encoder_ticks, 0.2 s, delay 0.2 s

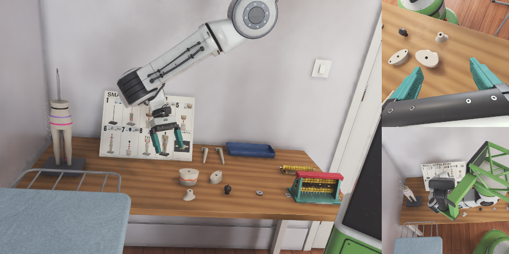R joints -35 53 107 78 -75 -101 -33, 615 -87 146, -56 21 -80, 34 94 0, 94. Torso joints 570. Base. Camera -2 776 683, 48 -79 -38, -82 -56 10
1648,2652,3260,2937,1193,904,1670,94,570,0,0,2048

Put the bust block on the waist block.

1814,2647,3298,2977,1257,902,1743,94,570,0,0,2048
